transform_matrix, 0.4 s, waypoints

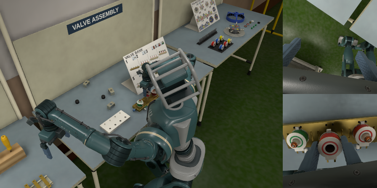R 298 -335 901, -1 0 -100, -19 -98 0, 43. L 395 427 1189, 0 0 -100, 0 -100 0, 110. Base. Camera -177 885 2039, 29 -69 -66, -92 -39 0
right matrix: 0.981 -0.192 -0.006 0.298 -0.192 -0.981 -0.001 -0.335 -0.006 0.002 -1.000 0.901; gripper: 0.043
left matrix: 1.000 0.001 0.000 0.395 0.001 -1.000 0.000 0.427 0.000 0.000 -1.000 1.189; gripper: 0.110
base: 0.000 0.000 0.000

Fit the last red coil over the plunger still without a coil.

right matrix: 0.983 -0.183 -0.010 0.297 -0.183 -0.983 0.003 -0.336 -0.010 -0.001 -1.000 0.899; gripper: 0.038
left matrix: 1.000 0.001 0.001 0.395 0.001 -1.000 0.000 0.427 0.001 0.000 -1.000 1.189
